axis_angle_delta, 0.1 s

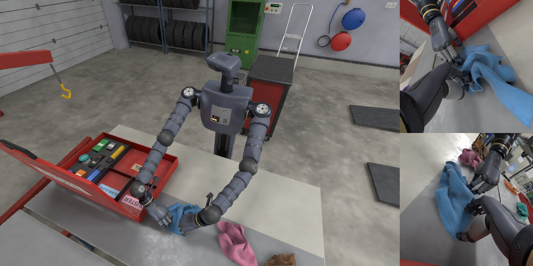R 695 -95 17, 4 3 -100, 11 99 4, 60, tips 15 9 125, 21 84 125, 4 85 126, -13 84 122, -28 87 110. L 685 41 16, 4 -1 -100, -24 97 -2, 0, tips 14 -51 120, 28 -51 124, 4 -57 126, -12 -50 122, -28 -51 109. Base. Camera 1011 228 982, -69 -28 -67, -38 92 1

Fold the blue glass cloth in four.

right position: 0.0 -0.1 -0.5; rotation: 0.86 0.51 -0.04 0.4; gripper: 5.6; thumb: 0.0 0.3 0.0; index: 0.0 -0.2 0.0; middle: 0.0 -0.2 0.0; ring: 0.0 -0.6 0.0; little: 0.0 -0.6 0.0
left position: 0.1 0.0 -0.1; rotation: -0.09 0.99 0.11 0.1; thumb: 0.5 -2.1 -1.2; index: -0.9 1.5 -0.7; middle: 0.1 1.2 -0.6; ring: 0.0 0.0 0.0; little: 0.0 0.0 0.0
base: 0.0 0.0 0.0
